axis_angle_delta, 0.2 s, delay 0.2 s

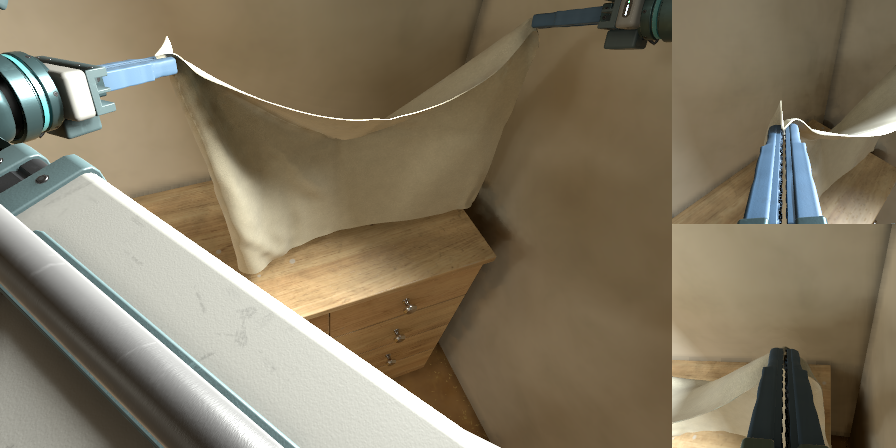R 726 237 1359, 44 78 -43, 77 -58 -27, 2. L 349 610 1385, 95 0 -32, 4 -99 10, 3. Camera 68 258 1624, 56 26 -79, 44 -90 1

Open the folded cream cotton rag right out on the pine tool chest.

right position: -4.3 -5.0 3.1; rotation: 0.78 -0.59 0.21 8.2; gripper: 0.0
left position: -7.7 -0.8 0.4; rotation: -0.98 -0.06 0.21 14.6; gripper: 0.4
